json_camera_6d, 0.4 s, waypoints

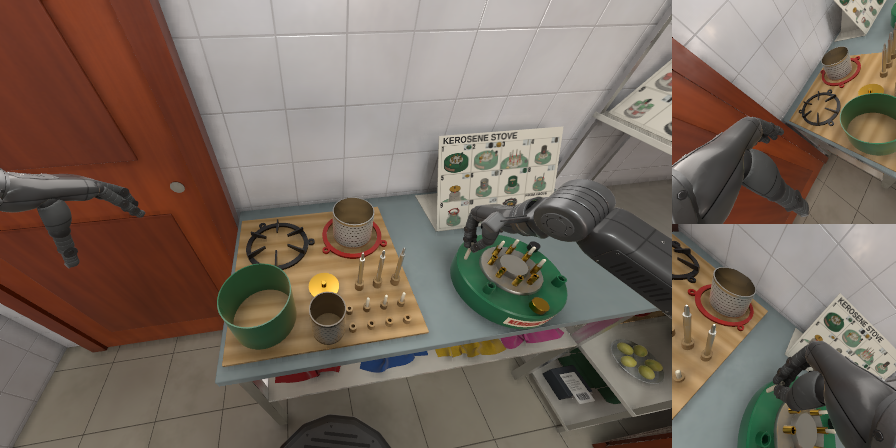R 310 46 586, 0 70 71, -17 -70 69, 0, tips 15 39 124, 23 52 126, 6 53 126, -10 41 61, -21 40 55. L -385 15 434, 0 70 71, -34 67 -66, 96, tips 15 12 123, 21 -106 124, 4 -106 125, -13 -107 122, -28 -104 102. Base. Head 5 45. Camera 632, 0 -71 -71
{"right": {"position": [0.310, 0.046, 0.586], "rotation": [-0.985, 0.120, -0.123, -0.172, -0.699, 0.694], "gripper": 0.000, "thumb": [0.015, 0.039, 0.124], "index": [0.023, 0.052, 0.126], "middle": [0.006, 0.053, 0.126], "ring": [-0.010, 0.041, 0.061], "little": [-0.021, 0.040, 0.055]}, "left": {"position": [-0.385, 0.015, 0.434], "rotation": [0.940, 0.242, -0.239, -0.340, 0.671, -0.659], "gripper": 0.096, "thumb": [0.015, 0.012, 0.123], "index": [0.021, -0.106, 0.124], "middle": [0.004, -0.106, 0.125], "ring": [-0.013, -0.107, 0.122], "little": [-0.028, -0.104, 0.102]}, "base": [0.000, 0.000, 0.000], "head": [0.087, 0.787]}

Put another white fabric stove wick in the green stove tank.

{"right": {"position": [0.395, 0.028, 0.601], "rotation": [-0.998, 0.043, -0.036, -0.056, -0.710, 0.702], "gripper": 0.000, "thumb": [0.015, 0.046, 0.122], "index": [0.023, 0.049, 0.125], "middle": [0.006, 0.049, 0.124], "ring": [-0.010, 0.042, 0.060], "little": [-0.021, 0.040, 0.054]}, "left": {"position": [-0.384, 0.015, 0.434], "rotation": [0.940, 0.242, -0.239, -0.340, 0.670, -0.660], "gripper": 0.096, "thumb": [0.015, 0.012, 0.123], "index": [0.021, -0.106, 0.124], "middle": [0.004, -0.106, 0.125], "ring": [-0.013, -0.107, 0.122], "little": [-0.028, -0.104, 0.102]}, "base": [0.000, 0.000, 0.000], "head": [0.087, 0.787]}
